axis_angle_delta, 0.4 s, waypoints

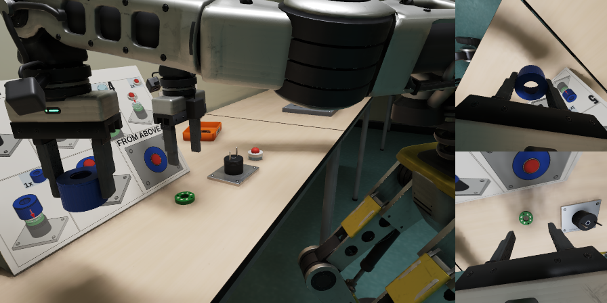R 501 -15 104, -1 0 -100, -51 -86 1, 68. L 608 208 146, 0 0 -100, 99 -11 0, 55. Base. Camera 429 561 320, -3 -93 -35, -100 4 -3

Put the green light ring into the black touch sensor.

right position: 0.7 1.4 -4.8; rotation: 0.67 -0.73 -0.11 0.7; gripper: 6.5
left position: 0.0 0.0 0.0; gripper: 4.6
base: 0.0 0.0 0.0
